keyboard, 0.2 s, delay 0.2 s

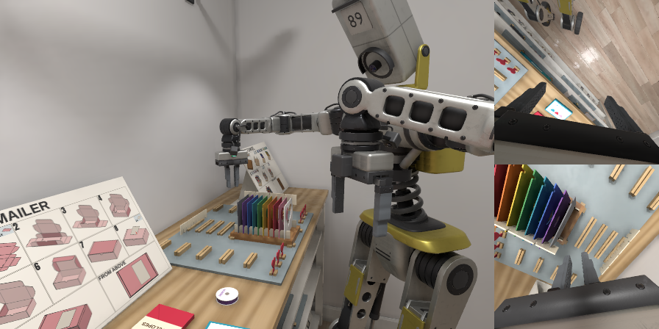R -60 260 1075, 0 100 0, -92 0 -39, 20. L 191 189 509, 0 100 0, 27 0 -96, 110. Base. Camera 441, 0 17 98, 100 2 0

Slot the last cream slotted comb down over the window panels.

R> a25 f12 w5 e8
